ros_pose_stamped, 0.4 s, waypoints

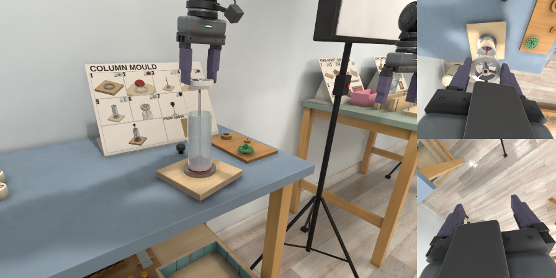R 238 -196 190, 0 0 -100, 0 -100 0, 94. L 226 375 255, 6 5 -100, 37 -93 -3, 58. Base. Camera -340 463 320, 92 -18 -35, -19 -98 1
right_pose: {position: {x: 0.2385, y: -0.1957, z: 0.1895}, orientation: {x: 1.000, y: 0.000, z: 0.000, w: 0.000}}
right_gripper: {position: 0.0940}
left_pose: {position: {x: 0.2263, y: 0.3748, z: 0.2547}, orientation: {x: -0.981, y: -0.190, z: -0.033, w: 0.021}}
left_gripper: {position: 0.0584}
base: {forward: 0.0000, left: 0.0000, turn_left: 0.000}

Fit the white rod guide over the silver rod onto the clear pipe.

left_pose: {position: {x: 0.2264, y: 0.3751, z: 0.2495}, orientation: {x: -0.981, y: -0.190, z: -0.034, w: 0.021}}
left_gripper: {position: 0.0472}
base: {forward: -0.0002, left: -0.0001, turn_left: 0.000}
